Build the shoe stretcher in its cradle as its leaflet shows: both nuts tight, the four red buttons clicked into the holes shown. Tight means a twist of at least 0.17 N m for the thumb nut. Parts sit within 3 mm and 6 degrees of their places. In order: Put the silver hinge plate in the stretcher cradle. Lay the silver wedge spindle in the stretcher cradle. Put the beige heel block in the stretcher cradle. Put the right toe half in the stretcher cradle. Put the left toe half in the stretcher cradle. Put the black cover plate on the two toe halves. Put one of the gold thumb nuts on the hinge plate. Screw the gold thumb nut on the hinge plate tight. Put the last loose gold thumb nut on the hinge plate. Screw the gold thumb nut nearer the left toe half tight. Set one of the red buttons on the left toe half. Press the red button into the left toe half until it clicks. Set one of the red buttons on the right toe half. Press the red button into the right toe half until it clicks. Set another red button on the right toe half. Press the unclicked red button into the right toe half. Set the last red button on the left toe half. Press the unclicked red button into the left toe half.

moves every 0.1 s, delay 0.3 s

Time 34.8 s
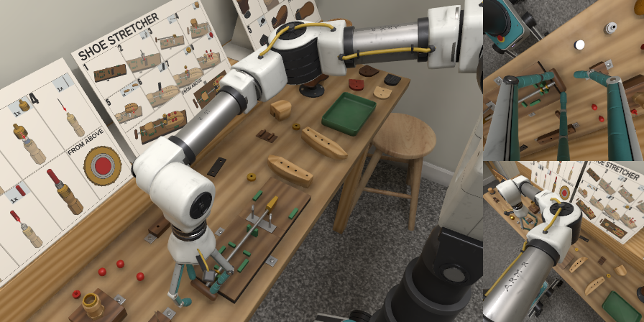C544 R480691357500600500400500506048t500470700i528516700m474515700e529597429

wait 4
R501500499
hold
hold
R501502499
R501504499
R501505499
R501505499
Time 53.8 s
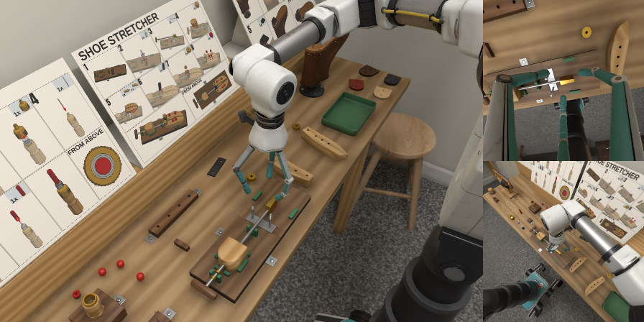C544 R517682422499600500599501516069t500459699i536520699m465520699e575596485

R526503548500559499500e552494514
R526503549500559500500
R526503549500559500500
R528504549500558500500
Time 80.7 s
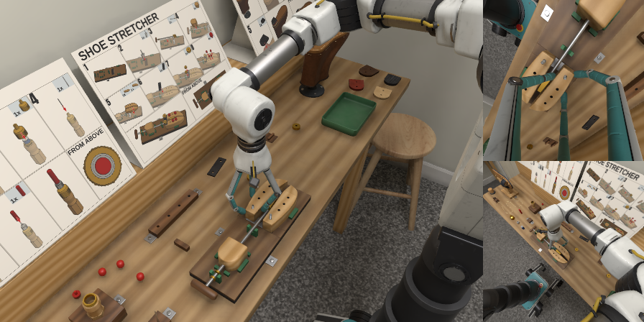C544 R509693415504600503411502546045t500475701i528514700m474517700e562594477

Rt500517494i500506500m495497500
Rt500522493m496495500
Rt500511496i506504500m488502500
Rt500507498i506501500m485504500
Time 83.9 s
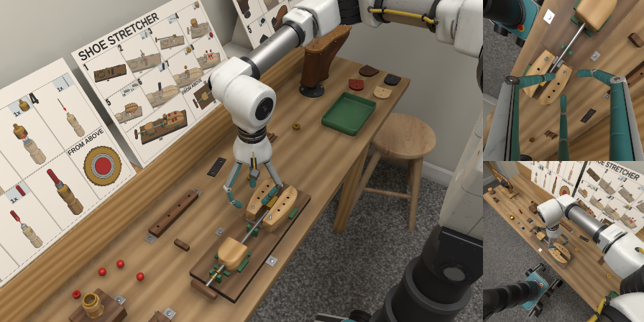C544 R509686416504600504411501546055t500474699i532519699m467519699e562591478

R499498540499500501500i496498500m504498500
R499501540499500502500t500504500i496497500m503498500
R499505538499500502500i496497500m503498500
R500511531499500502500t500504500i496498500m503498500
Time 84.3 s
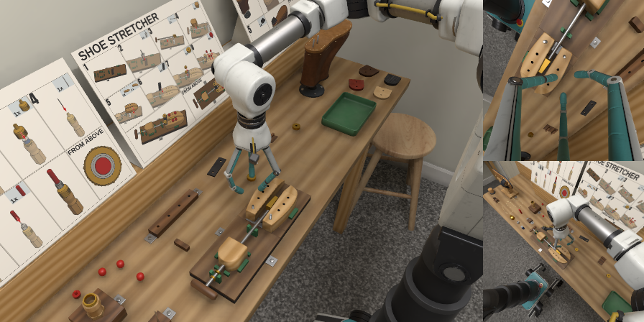C544 R508684425503600503411501546044t500480699i527516699m472516699e568589482

R500517520t500504500i496498500m503498500
R500517509499500501500i496498500m503498500
Rt500504500i496498500m503498500
Rt500504500i496498500m503498500
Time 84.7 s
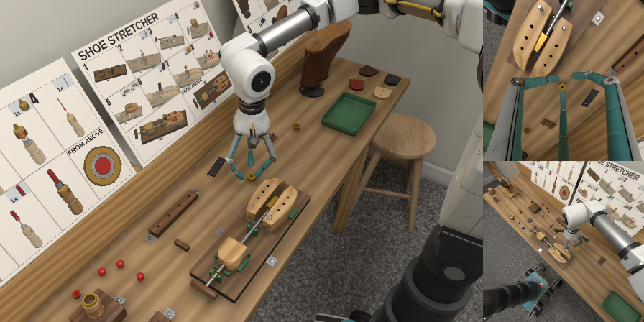C544 R508686438501600501411500546034t500484699i523513699m475514699e576589487

Ri496498500m503498500
Rt500504500i496498500m503499500
R500499499i496498500m503499500
Rt500504500i496498500m503499500
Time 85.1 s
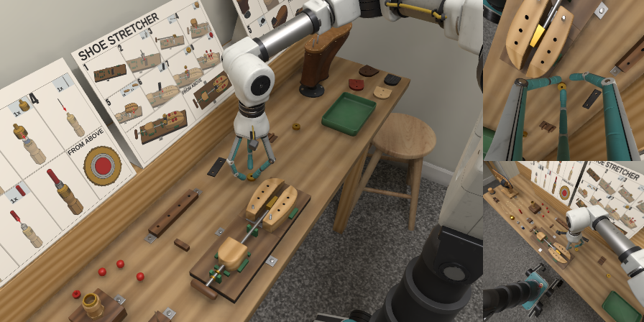C544 R507690439500600500411500546025t500489699i518511699m479512699e577591487

Rt500504500i496497500m503498500
Ri496497500m503498500
Rt500503500i496497500m503498500
Ri496498500m503498500
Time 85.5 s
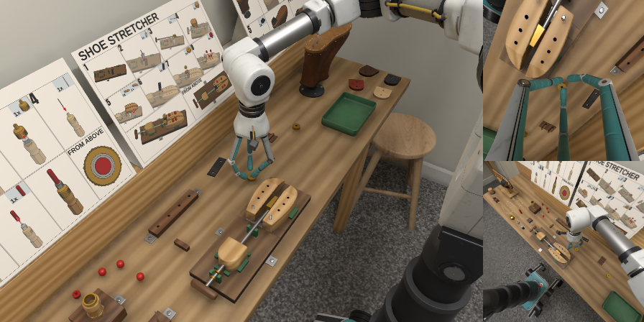C544 R507690440500600500411500546015t500494699i513508699m483510699e577591487

Ri496498501m503498501
Ri496498500m503498501
Ri495497500m503498501
Rt500501500i495497499m505498500
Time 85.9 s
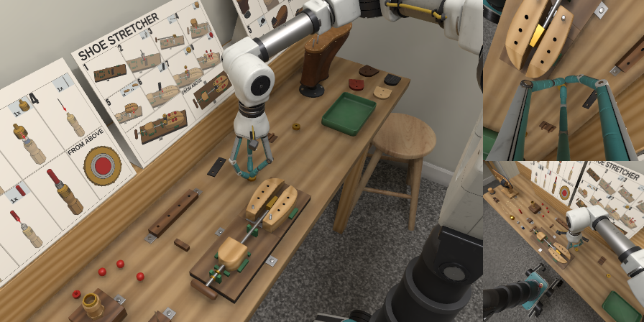C544 R507690440500600500411500546006t500497699i508505699m487508699e577591487

Ri495497499m505497499
R501500498t500501500m505497500
R501506498m505497500
R502513498
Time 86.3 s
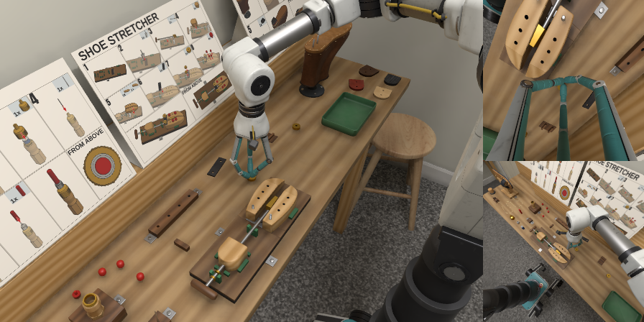C544 R507690440500600500411500546002t500496699i506504701m491505700e577591487

R503515497t500505498i493496497m505497497
R504512496t500514494i482490491m516491492
R505506496t500523490i471483484m527484485
R506502496t500528487i464479479m533480481
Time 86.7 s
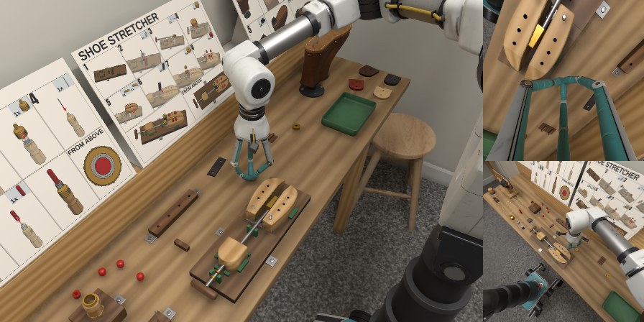C544 R508693439500600500411500546000t500496700i506503701m494504701e577592487

R506500496t500527487m533480481
R505499496
R504499495
R504499496
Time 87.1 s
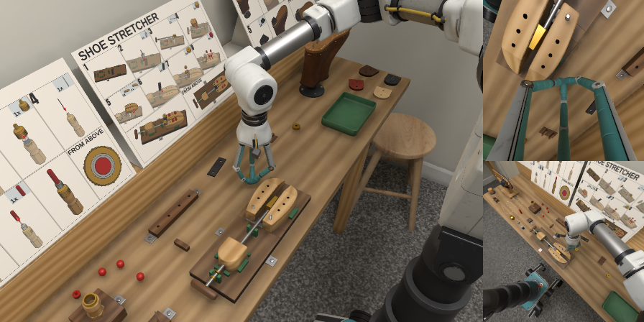C544 R509695438500600500411500546000t500498699i504504700m496504699e578593487

hold
R502499498
hold
hold
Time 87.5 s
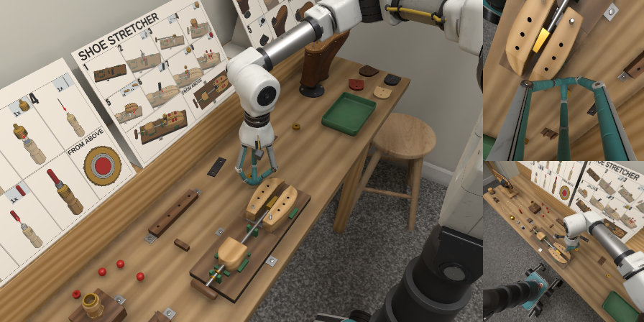C544 R511695437500600500411500546000t500498698i504504700m496504699e578593487

R497498501500505500500t500523489i469480482m529482483
R495498503500512500500t500531484i460475474m538477476
R495498503500522500500t500534482i457473470m541475472
R498498500500530500500t500534482i456473470m542474472
R501498498500537500500e503501501
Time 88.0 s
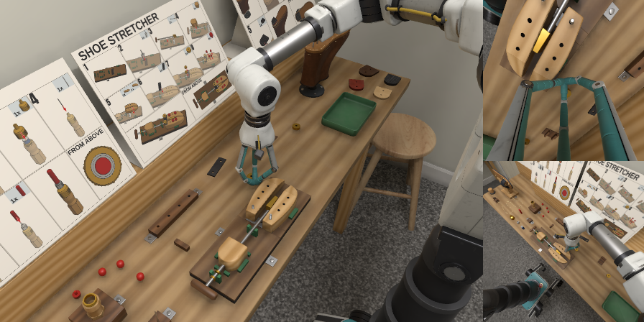C544 R510695438500600500413500549000t500498698i504504700m496504699e578593487

R502498497501541500500m542474471
R503499497501543500500
R503499497501543500500
R504499497500542501500
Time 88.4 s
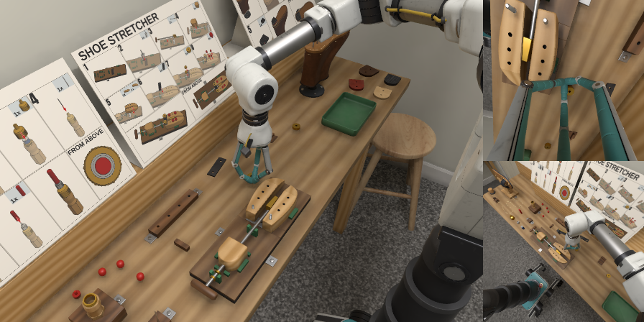C544 R510695438500600500430500571000t500499698i503505700m496504699e578594487

R504499497500540501500
R503499497500533500500
R502499497500525500500
R503499497500515500500
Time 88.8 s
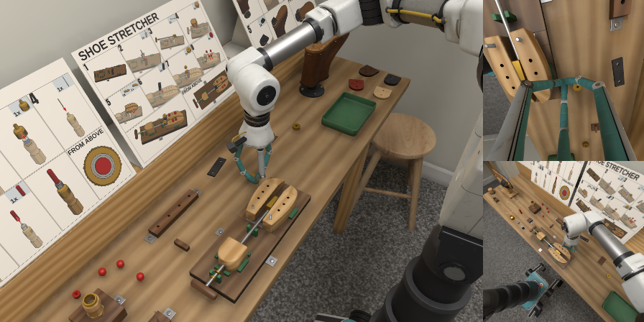C544 R511695438500600500478500598000t500499698i503505700m496504699e579595487

R504499496
R505499496
R505499496
R504499496
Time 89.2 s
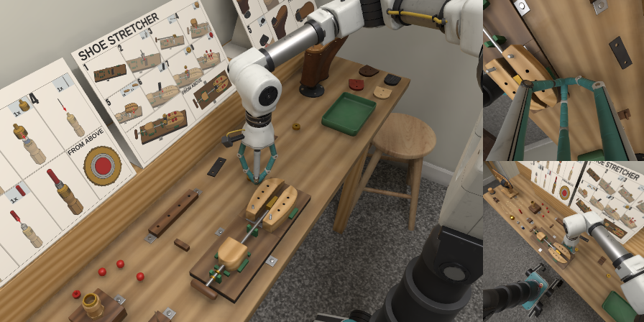C544 R511695437500600500506500600000t500499698i503505700m496504699e580597487

R504499496
hold
hold
hold
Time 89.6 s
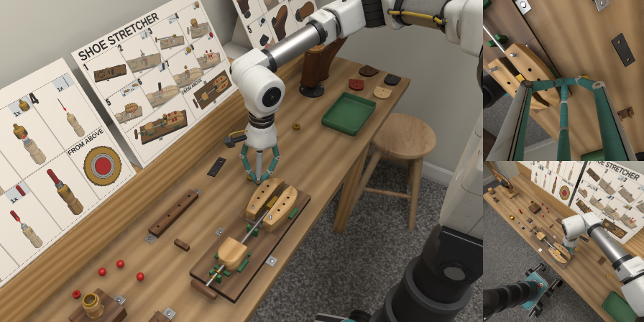C544 R513695436500600500507500600000t500499698i503505700m496504699e581597487

R501499498
hold
hold
hold
